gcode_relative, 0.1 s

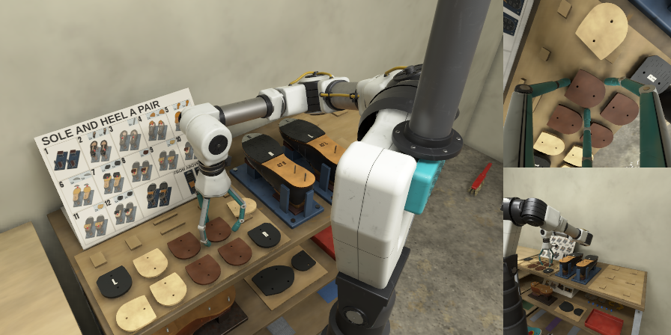R 414 -67 23, 1 0 -100, -95 32 0, 79, tips 0 -45 200, 40 23 199, -40 23 200. Base. Camera -67 510 823, 42 -66 -62, -84 -54 0

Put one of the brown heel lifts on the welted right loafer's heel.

G91 G1 X0.0 Y0.0 Z0.0 A0.0 B0.0 C0.0 S68.4
M100 (thumb) 0.0 2.0 0.0
M100 (index) -1.5 -0.9 0.0
M100 (middle) 2.5 -1.3 0.0
